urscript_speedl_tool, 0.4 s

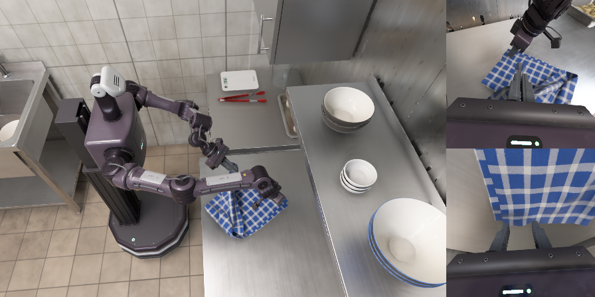R 219 1268 650, 30 90 30, -70 0 71, 40. L 29 1143 715, 74 56 -38, -46 0 -89, 2. Camera 2172, -1 81 59, 100 2 0

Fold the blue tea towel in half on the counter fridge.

speedl(in_tool([0.031, -0.008, 0.066, 0.00, 0.00, 0.00]), a=5) # right
rq_move(161) # right
speedl(in_tool([0.000, 0.000, 0.001, 0.00, 0.00, 0.00]), a=5) # left
rq_move(253) # left
